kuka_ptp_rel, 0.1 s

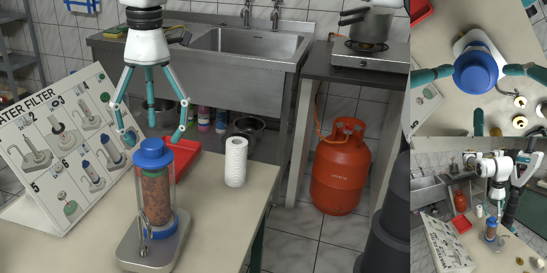R joints 92 9 -87 78 -89 94 134, 506 108 266, 0 0 -100, -42 91 0, 75, tips 0 -44 200, 38 22 200, -38 22 200. Torso joints 486. Camera 229 685 618, 25 -83 -49, -96 -29 0

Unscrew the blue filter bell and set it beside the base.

PTP_REL {A1 -0.11, A2 -0.12, A3 -0.21, A4 -0.14, A5 -0.19, A6 -0.06, A7 0.71}
GRIP(74.4)
SET_thumb({thumb_x 0.0, thumb_y 2.7, thumb_z -0.3})
SET_index({index_x -2.0, index_y -1.2, index_z 0.0})
SET_middle({middle_x 2.0, middle_y -1.2, middle_z 0.0})
